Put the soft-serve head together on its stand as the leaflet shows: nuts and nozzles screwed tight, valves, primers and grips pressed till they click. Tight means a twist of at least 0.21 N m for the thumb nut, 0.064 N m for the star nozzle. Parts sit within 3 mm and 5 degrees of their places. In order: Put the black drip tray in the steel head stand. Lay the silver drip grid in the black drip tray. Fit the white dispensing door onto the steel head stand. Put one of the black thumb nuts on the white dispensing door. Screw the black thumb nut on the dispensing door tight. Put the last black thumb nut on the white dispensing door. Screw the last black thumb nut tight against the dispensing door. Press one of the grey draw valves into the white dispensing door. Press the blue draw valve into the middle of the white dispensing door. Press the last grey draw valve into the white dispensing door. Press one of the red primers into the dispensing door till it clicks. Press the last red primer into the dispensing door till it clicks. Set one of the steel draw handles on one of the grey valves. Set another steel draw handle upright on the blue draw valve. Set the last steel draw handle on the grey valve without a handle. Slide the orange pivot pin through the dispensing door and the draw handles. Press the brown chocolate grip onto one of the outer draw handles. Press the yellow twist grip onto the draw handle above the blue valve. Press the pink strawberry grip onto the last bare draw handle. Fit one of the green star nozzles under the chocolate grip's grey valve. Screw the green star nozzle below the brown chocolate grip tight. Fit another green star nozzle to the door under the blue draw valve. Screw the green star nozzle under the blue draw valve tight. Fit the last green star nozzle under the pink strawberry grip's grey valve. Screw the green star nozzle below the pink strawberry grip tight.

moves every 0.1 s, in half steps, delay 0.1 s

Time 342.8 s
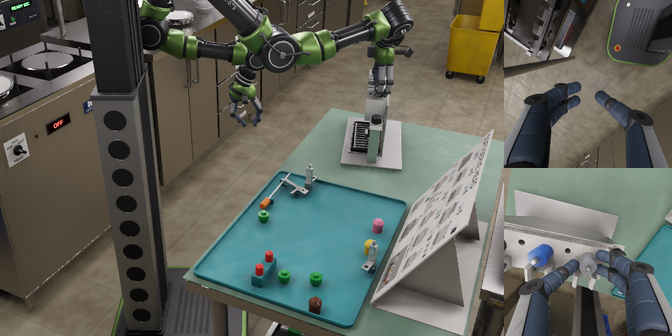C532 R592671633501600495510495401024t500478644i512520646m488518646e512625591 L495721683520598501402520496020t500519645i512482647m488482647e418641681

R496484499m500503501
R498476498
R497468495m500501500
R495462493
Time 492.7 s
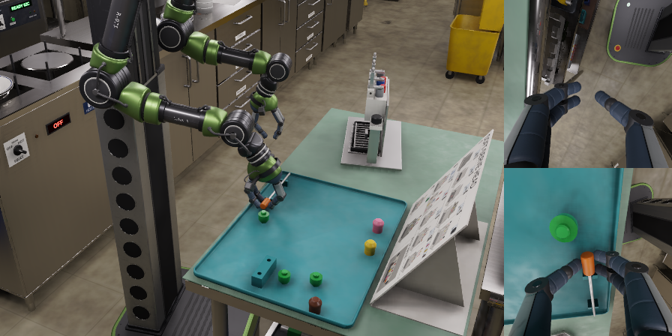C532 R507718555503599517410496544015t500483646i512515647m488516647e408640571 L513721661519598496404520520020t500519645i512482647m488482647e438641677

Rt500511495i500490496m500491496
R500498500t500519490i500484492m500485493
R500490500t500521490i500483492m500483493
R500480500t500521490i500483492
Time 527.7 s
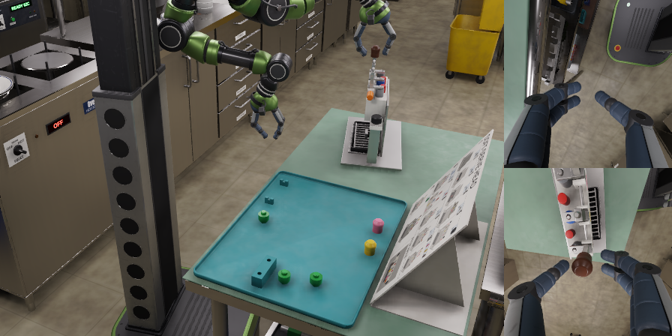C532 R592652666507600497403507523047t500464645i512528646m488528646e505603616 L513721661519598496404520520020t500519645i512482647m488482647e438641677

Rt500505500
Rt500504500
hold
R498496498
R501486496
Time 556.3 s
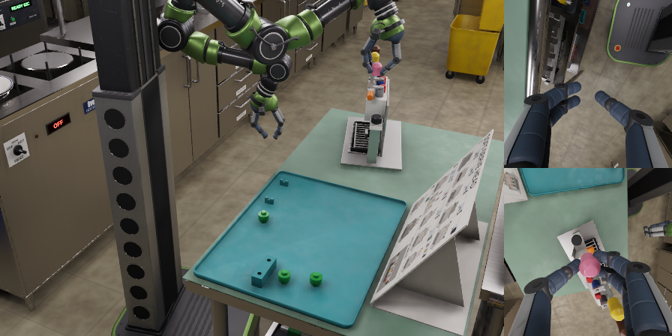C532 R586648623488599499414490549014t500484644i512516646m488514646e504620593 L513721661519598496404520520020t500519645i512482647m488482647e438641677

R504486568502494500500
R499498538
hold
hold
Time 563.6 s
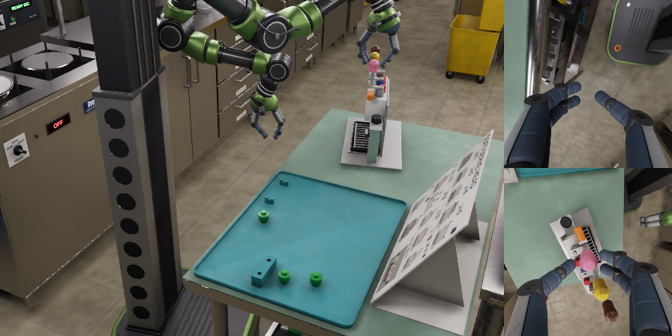C532 R587647634489599500412490547034t500474646i512525647m488525646e506615599 L513721661519598496404520520020t500519645i512482647m488482647e438641677

R459472480
R450486475
R444498474
R444508472
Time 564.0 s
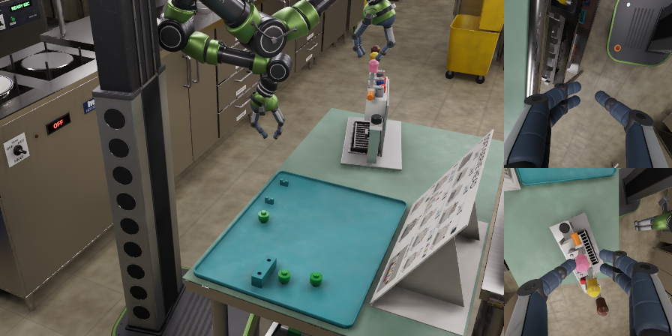C532 R581642631490599500412491547034t500474646i512525647m488525646e503619598 L513721661519598496404520520020t500519645i512482647m488482647e438641677

R446512474
R450514475
R457512478
R468508484
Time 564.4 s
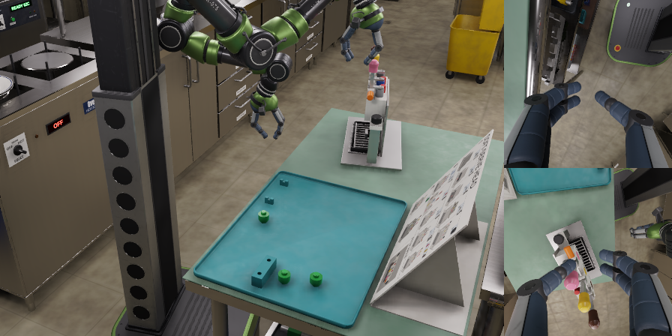C532 R572644627490599500412491547034t500474646i512525647m488525646e497626595 L513721661519598496404520520020t500519645i512482647m488482647e438641677

R481504491
hold
hold
hold
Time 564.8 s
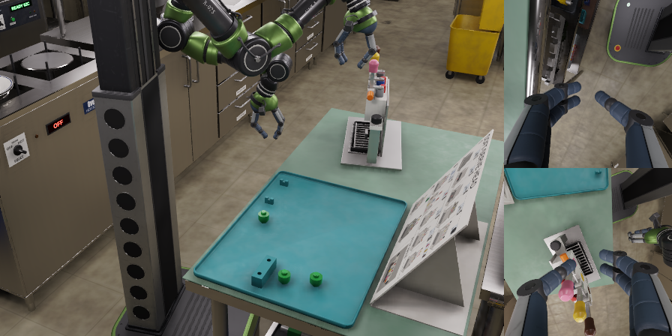C532 R569645625489599500412490547034t500474646i512525647m488525646e494628593 L513721661519598496404520520020t500519645i512482647m488482647e438641677

hold
hold
B499503500
B497510500
B494521500
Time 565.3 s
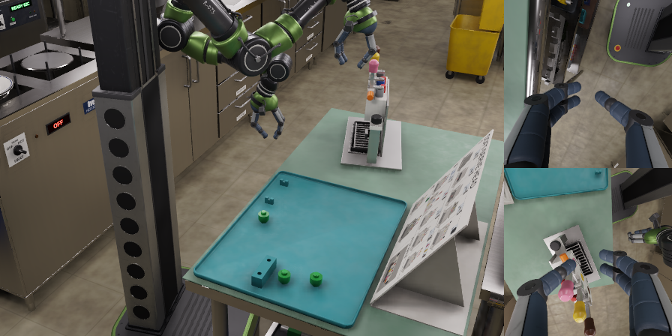C532 R569645625489599500412490547034t500474646i512525647m488525646e494628593 L513721662519598496404520520020t500519645i512482647m488482647e438641678

B490531500
B487540500
B485548500
B484554500
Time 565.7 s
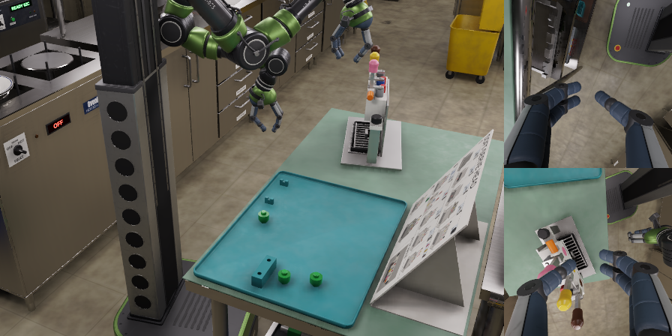C532 R568645640489599500412490547034t500474646i512525647m488525646e493628606 L512721676519598496404520520020t500519645i512482647m488482647e437641690

B483557499
B482558499
B482557500
B483555500
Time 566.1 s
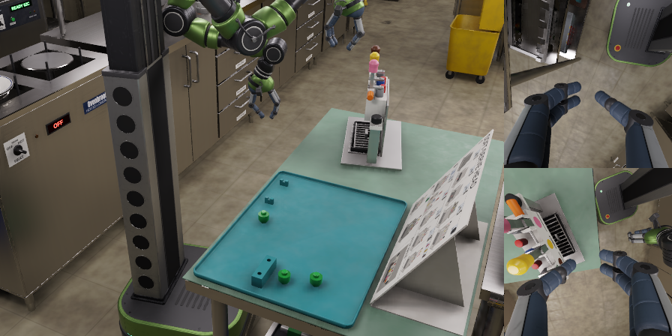C532 R566645666489599500412490547034t500474646i512525647m488525646e492628631 L511722703519598496404520520020t500519645i512482647m488482647e436641715

B484551500
B486546500
B488538500
B491529500
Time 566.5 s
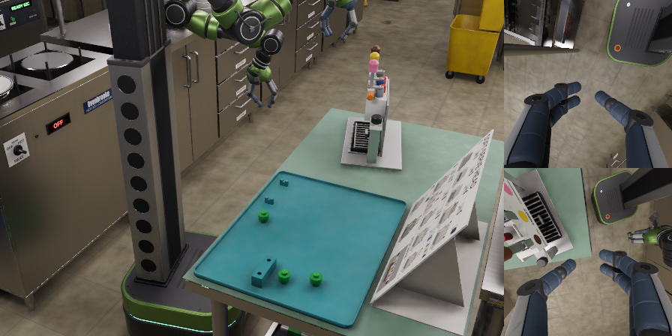C532 R565645689489599500412491547034t500474646i512525647m488525646e490628654 L510721725519598496404520520020t500519645i512482647m488482647e435641739

B494518500
B498508500
hold
hold
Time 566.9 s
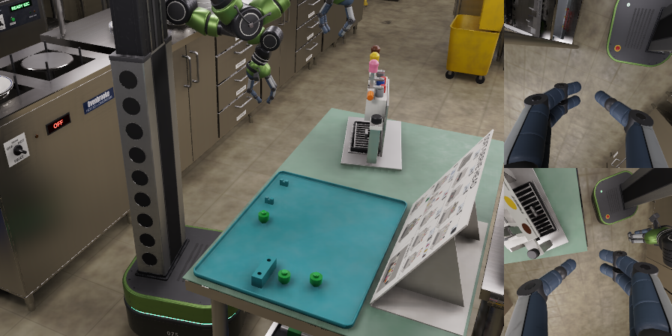C532 R565645696489599500412491547034t500474646i512525647m488525646e490628663 L509721732519598496404520520020t500519645i512482647m488482647e434641748

hold
hold
hold
hold
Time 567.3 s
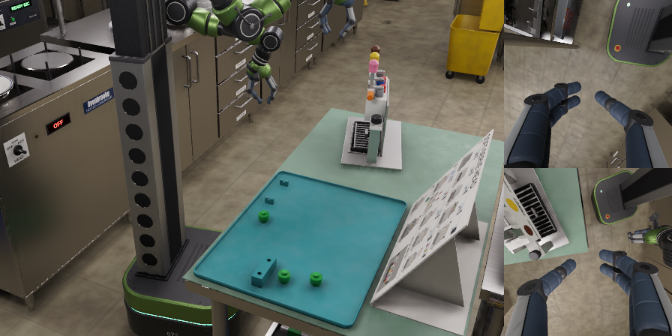C532 R565645694489599500412490547034t500474646i512525647m488525646e490628663 L509721731519598496404520520020t500519645i512482647m488482647e434641747

hold
hold
hold
R494502487503508494500t500496500i500504500m500504500
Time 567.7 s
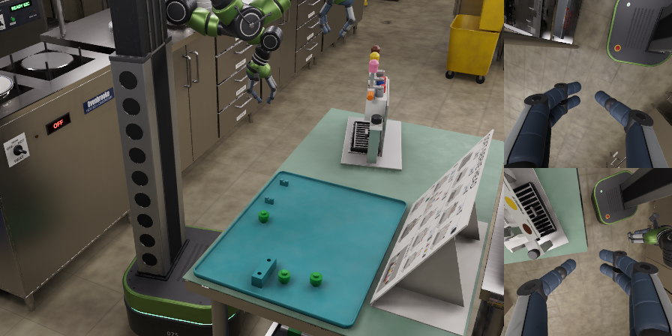C532 R565645695489599500412490547034t500474646i512525647m488525646e490628663 L509721732519598496404520520020t500519645i512482647m488482647e434641748

R492506478506516489500
R488514463509526481500
R484518452512536476500i500502500
R481524438518546469500
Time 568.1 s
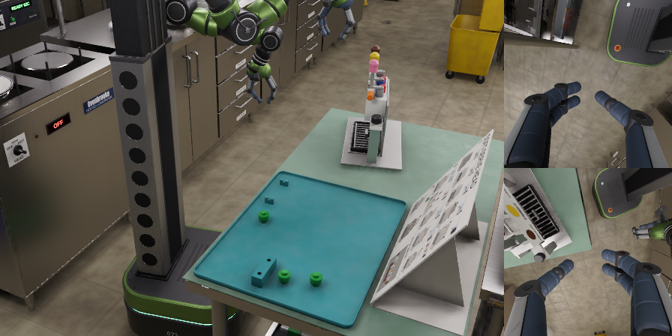C532 R564647691496600505417494556041t500470646i512528647m488528646e487631661 L509721732519598496404520520020t500519645i512482647m488482647e434641748

R481530427525556464500
R480532419529562461500
R478532417532566459500
R478532417536566460500
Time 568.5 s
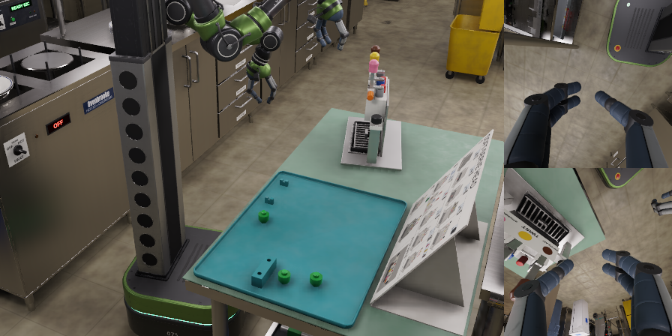C532 R562652680521596517439499579042t500470646i512529647m488529646e475640651 L509721731519598496404520520020t500519645i512482647m488482647e434641748

R480532419538566460500
R482532422540566460500
R484530422541566463500
R483530416544566469500
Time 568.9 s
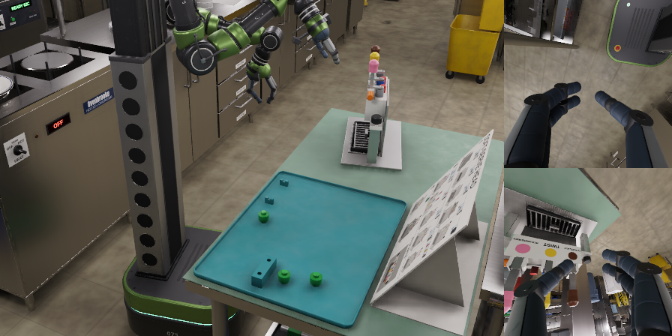C532 R560657666550583523473490596042t500470646i512529647m488529646e458646640 L509721731519598496404520520020t500519645i512482647m488482647e434641748

R483530412545568476500
R482532407547570488500
R482532407545572496500
R482534405546572502500
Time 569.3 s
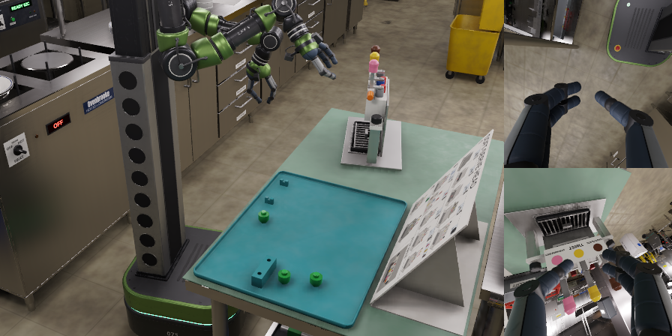C532 R558662651569570520509465593042t500470646i512529647m488529646e444648634 L509721731519598496404520520020t500519645i512482647m488482647e434641748

R482534407546572502500
R480534407548572503500
R474532408548572503500
R472530406547574500500
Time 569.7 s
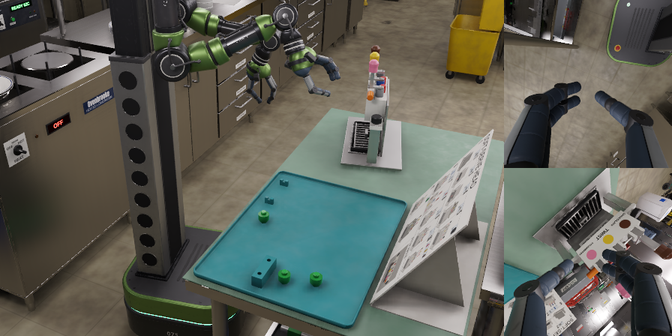C532 R555668635574567509545442568042t500470646i512529647m488529646e441648633 L509721731519598496404520520020t500519645i512482647m488482647e434641748

R468530405545574498500
R467530403545574496500
R464530404546572494500
R462532406546572494500
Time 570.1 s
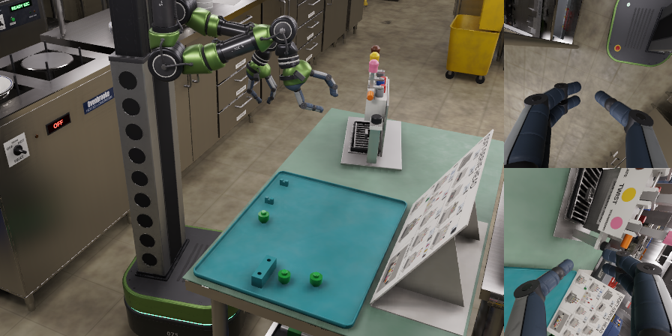C532 R550674618575566494565428525042t500470646i512529647m488529646e437648633 L509721731519598496404520520020t500519645i512482647m488482647e434641748

R457534409544574492500
R453534408545574490500
R451534408543574487500
R450532406543574485500
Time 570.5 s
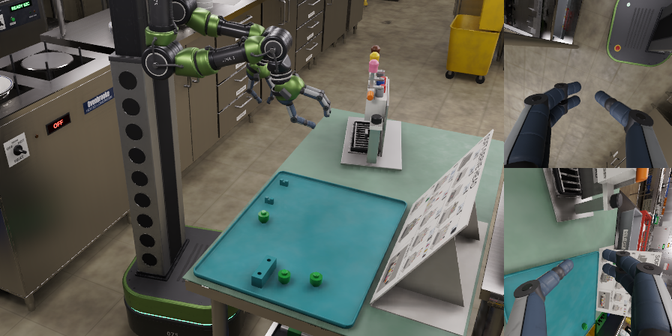C532 R544680601573565480561425476042t500470646i512529647m488529646e434647635 L509721731519598496404520520020t500519645i512482647m488482647e434641748

R448534407541574485500
R443534411542574483500
R443534412542574481500
R442536414543572487500
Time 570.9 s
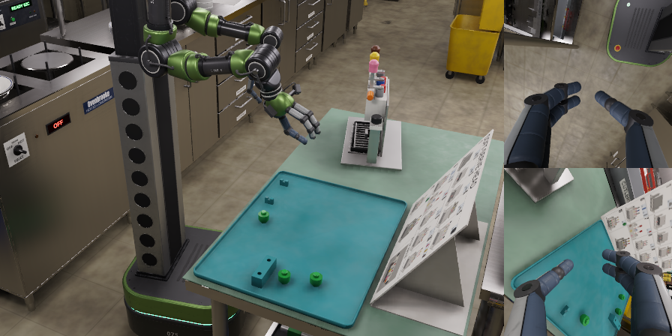C532 R535685585567566466535432436042t500470646i512529647m488529646e432647639 L509721731519598496404520520020t500519645i512482647m488482647e434641748

R446536417545570496500
R449534420548568507500
R453532422550566515500
R455530425551566519500
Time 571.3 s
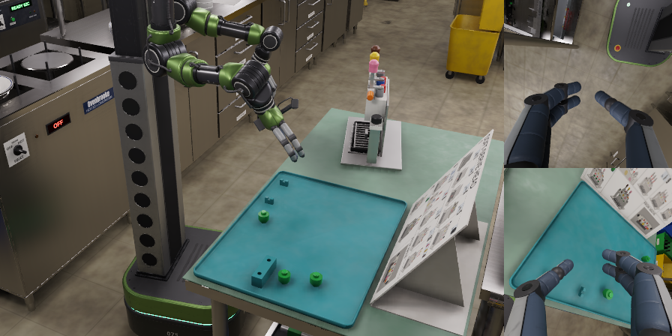C532 R525692571552576460501453412042t500470646i512529647m488529646e435647639 L509721731519598496404520520020t500519645i512482647m488482647e434641748

R454530427551566521500
R452530430551566523500
R451532432551568523500
R453534433548566525500
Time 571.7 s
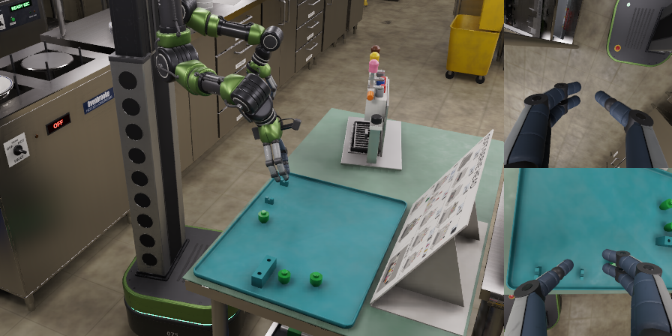C532 R517698558527592470470479407042t500470646i512529647m488529646e444648629 L509721731519598496404520520020t500519645i512482647m488482647e434641748

R455536433544566524500
R458536438539558523500
R465534445533550520500
R471532456523536516500
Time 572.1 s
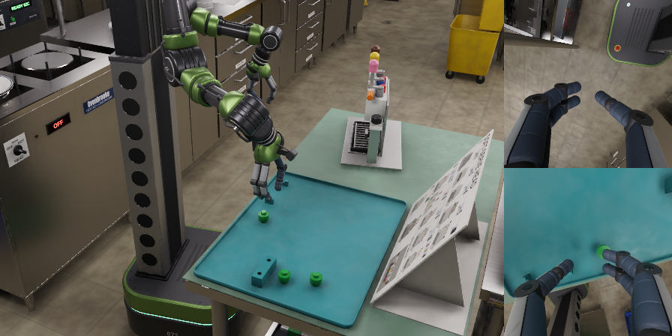C532 R510705547506599490439495421042t500470646i512529647m488529646e452645615 L509721731519598496404520520020t500519645i512482647m488482647e434641748

R477528467514524511500
R485520481
hold
hold
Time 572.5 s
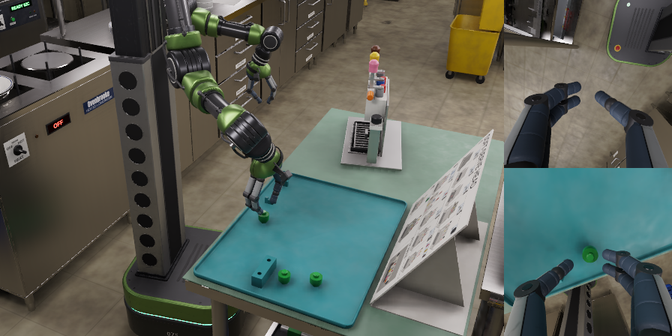C532 R506709542499600498428498430042t500470646i512529647m488529646e455643607 L509721731519598496404520520020t500519645i512482647m488482647e434641748

hold
hold
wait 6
R499498506
R501498506
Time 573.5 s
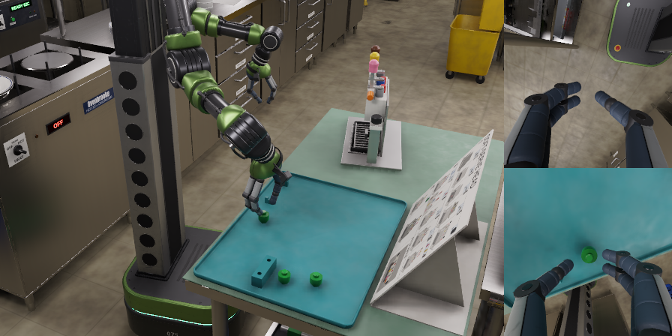C532 R506710542499600498428498430042t500470646i512529647m488529646e455643606 L509721731519598496404520520020t500519645i512482647m488482647e434641748

hold
hold
hold
R498508502500502500500
R498520500
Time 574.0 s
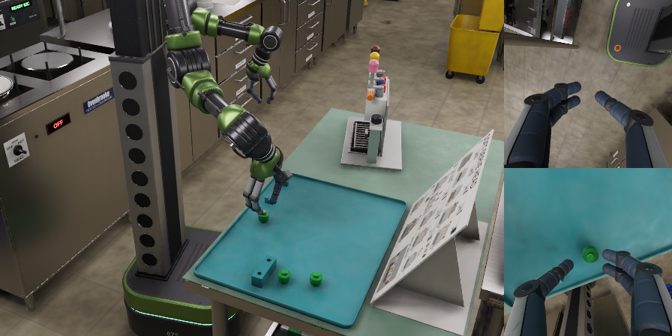C532 R506710542499600498428498430042t500470646i512529647m488529646e455643607 L509721731519598496404520520020t500519645i512482647m488482647e434641748

R498532500
R498536500
R498532502
R498522502
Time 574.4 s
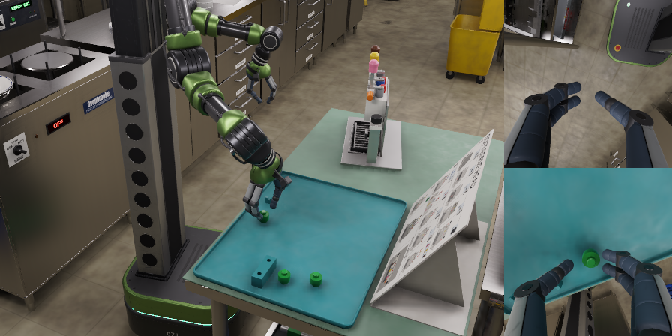C532 R506714542498600498428498431042t500470646i512529647m488529646e455643606 L509721731519598496404520520020t500519645i512482647m488482647e434641748

R498510502
hold
hold
hold
Rt500505500i500495500m500495500
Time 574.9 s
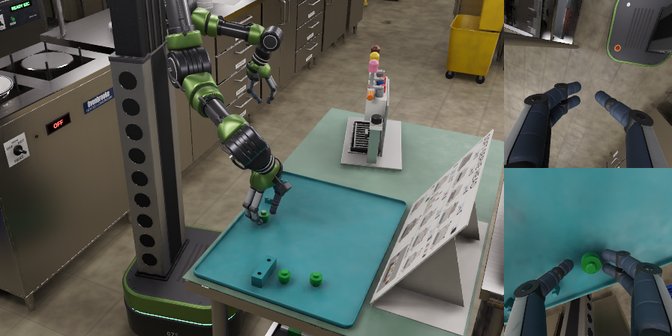C532 R506717542498600498428498431042t500470646i512529647m488529646e455642605 L509721731519598496404520520020t500519645i512482647m488482647e434641748

hold
Rt500506500i500495500
Rt500506500i500495500m500495500
Rt500506500i500495500m500496500
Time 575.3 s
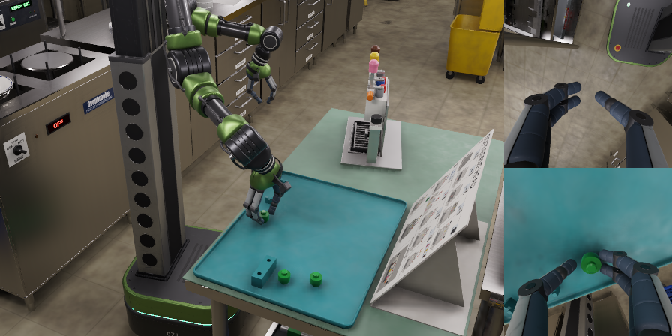C532 R506717542498600498428498431032t500475646i512524647m488524646e455642606 L509721731519598496404520520020t500519645i512482647m488482647e434641748

Rt500506500i500495500m500496500
Rt500506500i500495500m500496500
Rt500506500i500495500m500496500
Rt500500499i500500499m500499500
Rt500506498i500496499m500497499
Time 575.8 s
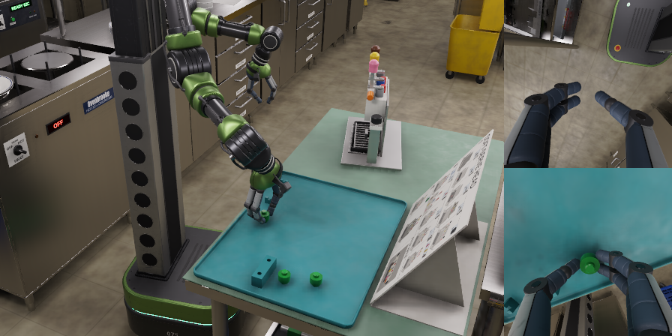C532 R506717542498600498428498431021t500481646i512520647m488520647e455642606 L509721731519598496404520520020t500519645i512482647m488482647e434641748

R498496502t500511496i500492497m500493498
R498486502t500514494i500489496m500490496
R498472502t500513495
R498456502i500488496m500489496
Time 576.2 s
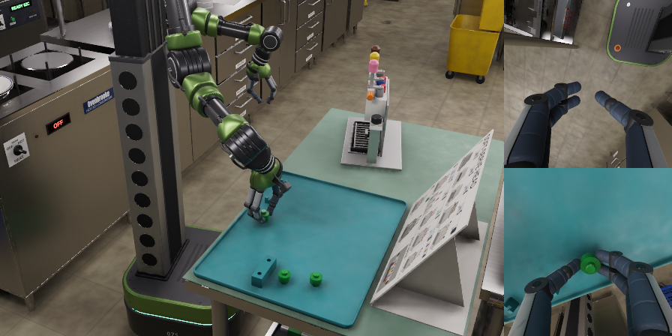C532 R506717542498600498428498431019t500483645i512519647m488519647e455642606 L509721731519598496404520520020t500519645i512482647m488482647e434641748

R497454504m500490497
hold
R499486504
hold
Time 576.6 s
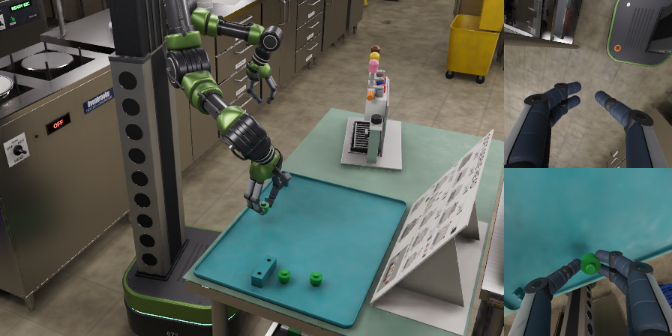C532 R506710542499600498428498431019t500483645i512519646m488519646e455643607 L509721731519598496404520520020t500519645i512482647m488482647e434641748

hold
hold
R498498502
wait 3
R510484514500502500500
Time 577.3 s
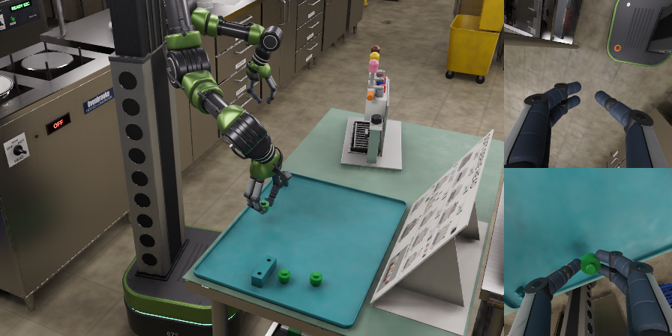C532 R506710542498600498428498431019t500483645i512519646m488519646e455643607 L509721731519598496404520520020t500519645i512482647m488482647e434641748

R526468527500504500500
R543446542498508500500
R556430553498510500500
R564416560500512500500
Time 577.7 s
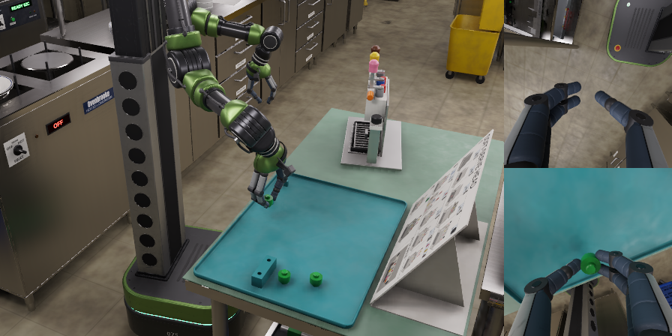C532 R510706545498600498426497432019t500483645i512519646m488519646e455644609 L509721731519598496404520520020t500519645i512482647m488482647e434641748

R572410566500512500500
R575408566500514500500
R575410566500514500500
R575408566502516500500
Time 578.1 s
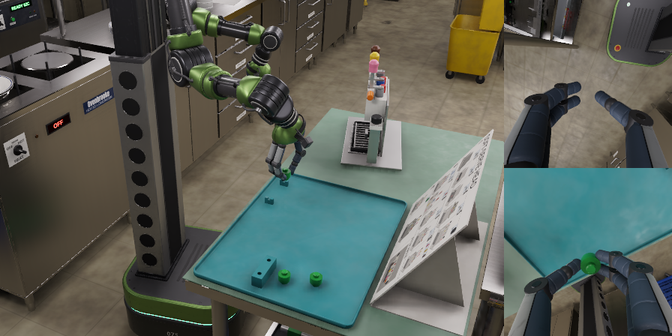C532 R522691556498600497422496438019t500483645i512519646m488519646e456644614 L509721731519598496404520520020t500519645i512482647m488482647e434641748

R574406564502516500500
R572404564500516498500
R572404566500516498500
R573404570500516498500
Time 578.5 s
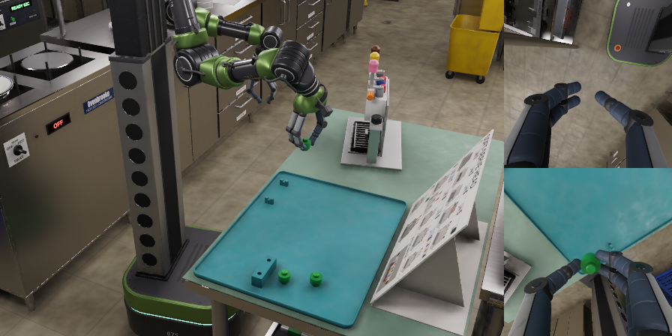C532 R535676567497600498416496446019t500483645i512519646m488519646e461644615 L509721731519598496404520520020t500519645i512482647m488482647e434641748

R575406570500518500500
R577408571500518500500
R577408571500518500500
R577408571500516500500
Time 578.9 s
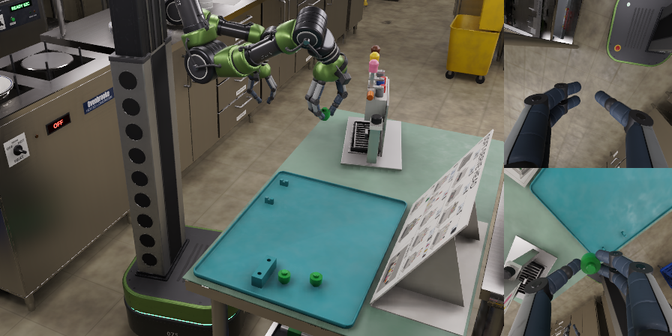C532 R548660578497600497411496454019t500483645i512519646m488519646e469641614 L509721731519598496404520520020t500519645i512482647m488482647e434641748

R577408571500516500500
R575410570500516498500
R574412572502516498500
R572414572502516498500
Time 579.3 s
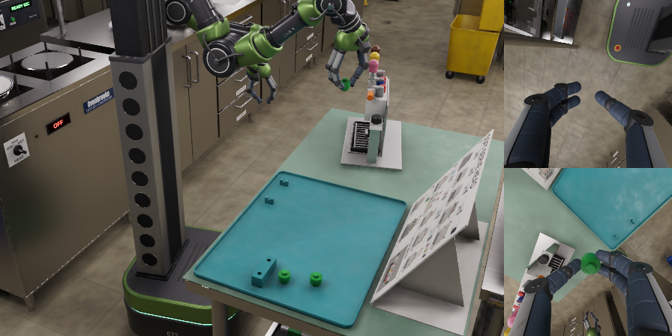C532 R561644590496600498407496463019t500483645i512519646m488519646e482636615 L509721731519598496404520520020t500519645i512482647m488482647e434641748

R575414568500516500500
R575414568500514500500
R575412570500514500500
R573418570500512498500
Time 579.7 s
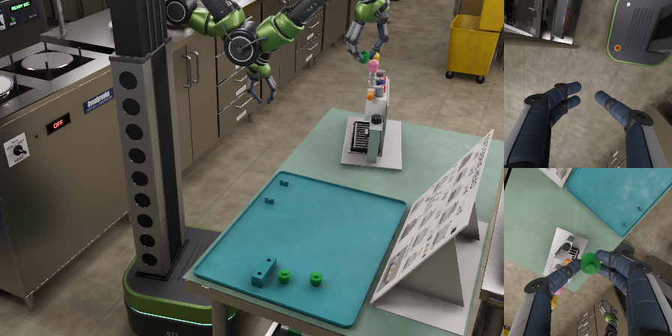C532 R574630602496600498404496472019t500483645i512519646m488519646e496628617 L509721731519598496404520520020t500519645i512482647m488482647e434641748

R570426565500512498500
R559444555
R545462543
R526480527500502500500t500511496m500489496
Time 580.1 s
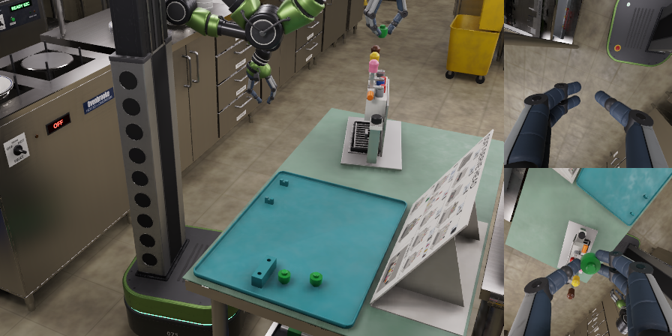C532 R586617613496600499402496479019t500483645i512519646m488519646e508619621 L509721731519598496404520520020t500519645i512482647m488482647e434641748

R510492512
hold
hold
hold
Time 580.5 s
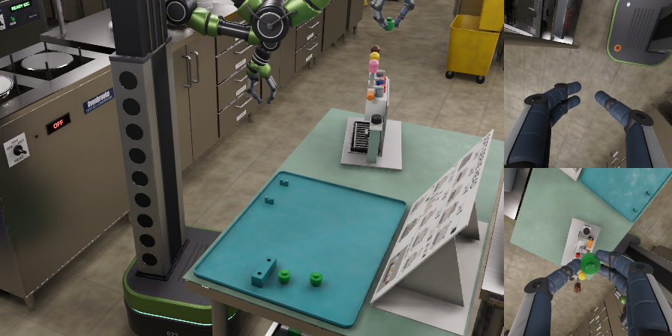C532 R590615617496600499402496480019t500483645i512519646m488519646e511616623 L509721731519598496404520520020t500519645i512482647m488482647e434641748

hold
hold
R496498497
hold
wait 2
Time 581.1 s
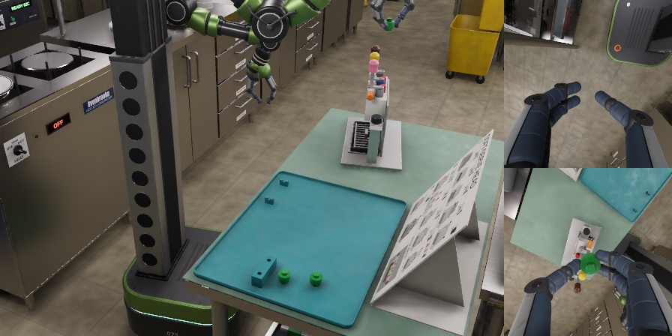C532 R590615617496600499402496480019t500483645i512519646m488519646e511616623 L509721731519598496404520520020t500519645i512482647m488482647e434641748

hold
R498502502 L498502502
R498508502e500510500 L498508502e502510498
R496520501e500520500 L498518500e502522500
R496530499e502532500 L498530500e502534500
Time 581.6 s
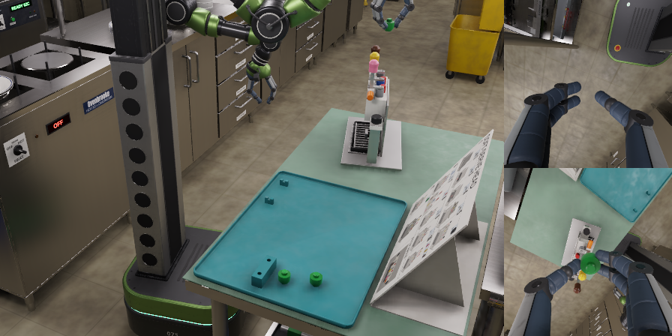C532 R590616617496600499402496480019t500483645i512519646m488519646e511616623 L509722731519598496404520520020t500519645i512482647m488482647e434641748

R498542500e500542500 L498542500e502544500
R498552500e498550500 L498554500e502550498
R498560500e496556501 L498562500e504554499
R498560500e496556501 L498562500e504554499
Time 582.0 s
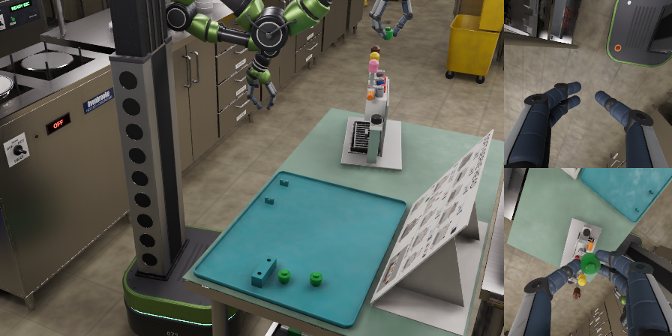C532 R590623616496600499402496480019t500483645i512519646m488519646e511623623 L509729731519598496404520520020t500519645i512482647m488482647e434648748

R498556500e498554502 L498556502e502554498
R498552502e500552500 L498552502e502554498
R496550501e500552500 L498552502e502554498
R496548501e502552500 L498550500e502554500
